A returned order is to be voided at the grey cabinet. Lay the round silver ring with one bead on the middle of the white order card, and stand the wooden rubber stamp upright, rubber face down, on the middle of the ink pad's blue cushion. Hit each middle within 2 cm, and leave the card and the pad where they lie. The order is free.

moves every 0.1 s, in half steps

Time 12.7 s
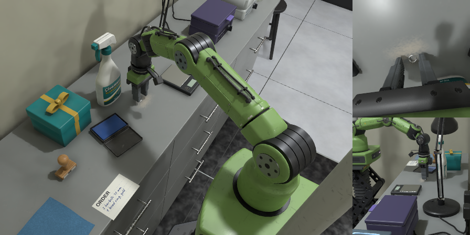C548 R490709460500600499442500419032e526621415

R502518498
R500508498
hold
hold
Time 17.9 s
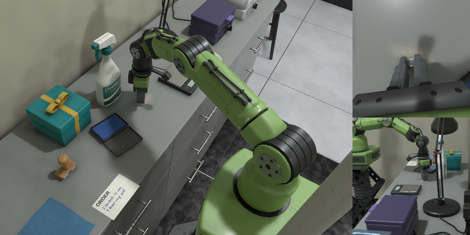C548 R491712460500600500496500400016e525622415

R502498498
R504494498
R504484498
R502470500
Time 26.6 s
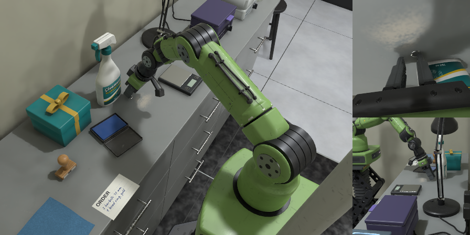C548 R480710466464591521449500414025e527613413

hold
hold
hold
hold
hold
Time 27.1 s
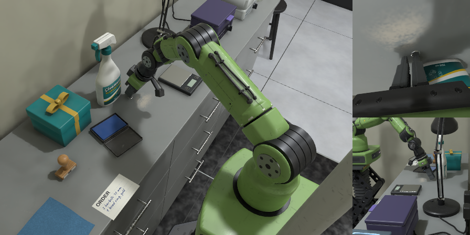C548 R480710466464591521449500414010e527613413

R502502498
R502504498
R502504498
hold
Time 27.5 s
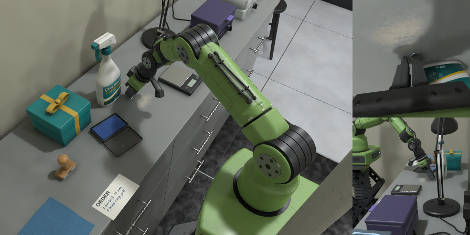C548 R480711466464591521449500414010e527613413

hold
R500498500500500500490
R498498500
hold
hold
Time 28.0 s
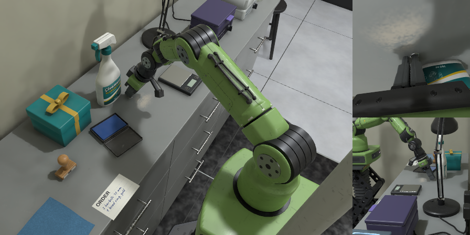C548 R480711466464591521448500414004e527613413

hold
hold
hold
R515496486
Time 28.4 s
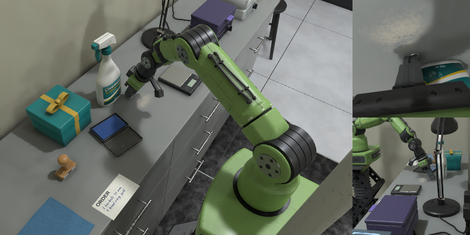C548 R480711466464591521449500414004e527613413

R527494473
R534490462
R532486459
R526480459
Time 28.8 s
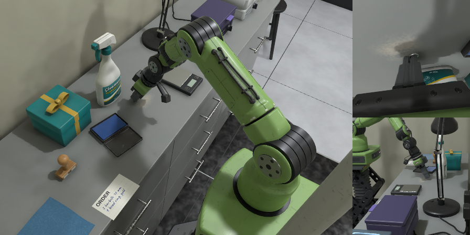C548 R486709458464591522448500414003e527606410

R519476466500500500500
R512482479
hold
hold
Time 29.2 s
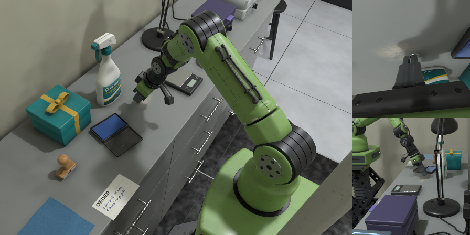C548 R488706454464591522448500414003e527601408

hold
hold
R517496472
R532498444
R546498417
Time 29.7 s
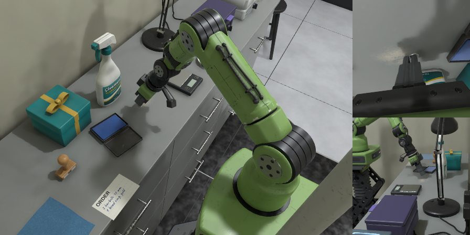C548 R491706449464591522448500414003e527598406

R548500403500498500500e492466465
R543498393
R533498390
R515496390498498498500
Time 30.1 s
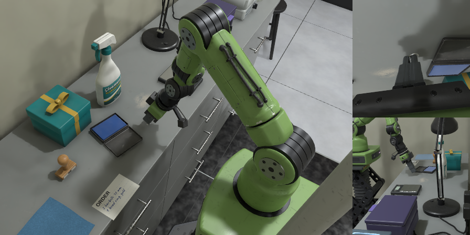C548 R499706429463590522449500414003e526591398

R495496390498496498500
R473498390
R459500392500498500500
R451500394
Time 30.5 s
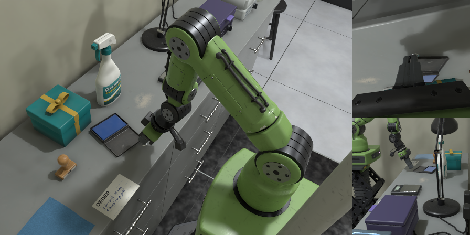C548 R495706406464591520451500413003e518589384

R451498392500498500500
R455498392
R461498391500498500500
R465500395
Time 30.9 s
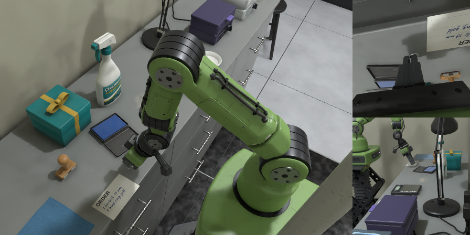C548 R485706384463591520452500412003e511588363

R468502401500498500500
R478508420
R486512441
R492514465500500502500
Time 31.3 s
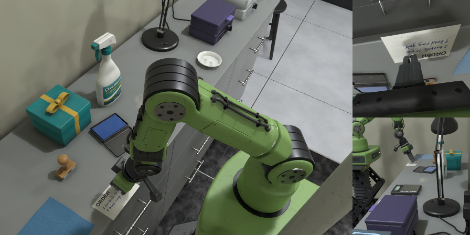C548 R480708368464591520453500412003e508590347

R498514482
R499508494
R502502498
hold
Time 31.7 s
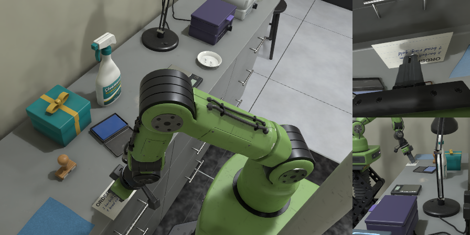C548 R478710365463591520453500412003e507593345

hold
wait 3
R502496504
hold
hold
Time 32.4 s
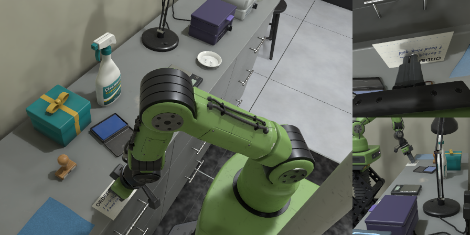C548 R478710365463591520453500412003e507592345

R504498500
R504498500500500500514
R502498500500500500507
hold
hold
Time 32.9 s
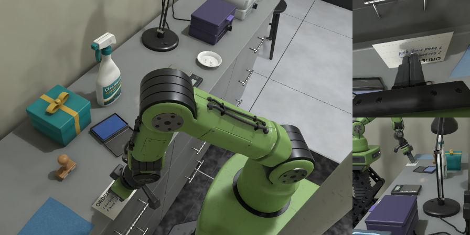C548 R479710365463591520453500412011e507593345

hold
R502490500
R502482500
R502474502
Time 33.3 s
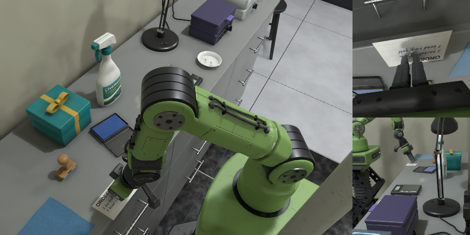C548 R478709365463591520453500412010e508591345

R502472502
R504478502
R504490500
hold
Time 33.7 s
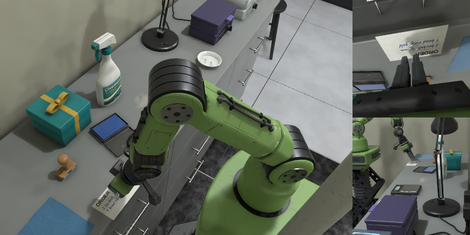C548 R479705365463591520453500412010e511588345

hold
hold
R481474510498498496540
R456450521497498492540
